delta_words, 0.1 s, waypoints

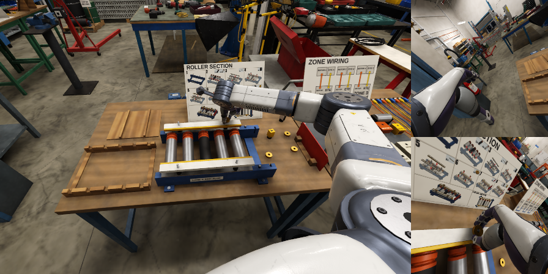R 94 521 608, -1 100 0, 44 0 90, 21, tips 16 28 124, 25 64 125, 6 65 125, -10 43 56, -22 42 51. L -530 172 88, -19 91 38, 41 42 -81, 96, tips 15 12 123, 21 -106 124, 4 -106 125, -13 -107 122, -28 -104 102. Base. Camera 656, 0 72 69, 100 0 0

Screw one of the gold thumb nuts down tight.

R right 2 up 1 near 1 cw 38 close 15t500522493i497487496m499489496r500500500l500500500 L right 1 near 1 tipaway 0 B500501500
